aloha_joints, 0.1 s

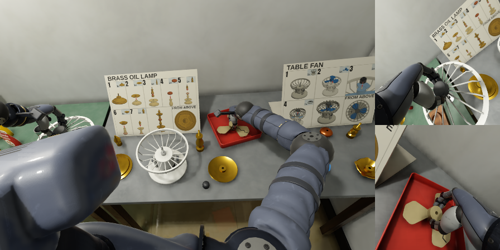R joints 77 36 -104 64 -116 35 -139, 701 -257 33, 0 0 -100, 100 9 0, 32, tips 15 23 124, 24 69 125, 6 71 125, -10 43 56, -22 42 50. L joints 6 110 -4 126 83 -50 44, 450 370 287, 0 -1 -100, -100 0 0, 32, tips 15 -21 124, 24 -68 125, 7 -68 125, -10 -43 56, -22 -42 51. Torso joints 677. Camera 28 -159 820, 64 12 -76, 8 -99 -8
[0.107, 1.920, -0.075, 2.203, 1.443, -0.881, 0.767, 0.33, 0.015, -0.021, 0.124, 0.024, -0.068, 0.125, 0.007, -0.068, 0.125, -0.010, -0.043, 0.056, -0.022, -0.042, 0.051, 1.352, 0.628, -1.814, 1.118, -2.021, 0.604, -2.418, 0.33, 0.015, 0.023, 0.124, 0.024, 0.069, 0.125, 0.006, 0.071, 0.125, -0.010, 0.043, 0.056, -0.022, 0.042, 0.050, 0.677]

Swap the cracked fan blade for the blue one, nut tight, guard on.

[0.106, 1.921, -0.074, 2.202, 1.444, -0.881, 0.767, 0.18, 0.019, -0.056, 0.113, 0.021, -0.048, 0.119, 0.006, -0.052, 0.119, -0.010, -0.042, 0.056, -0.022, -0.042, 0.051, 1.352, 0.629, -1.815, 1.120, -2.022, 0.605, -2.416, 0.18, 0.015, 0.034, 0.121, 0.023, 0.063, 0.123, 0.006, 0.065, 0.124, -0.010, 0.043, 0.056, -0.022, 0.042, 0.050, 0.677]
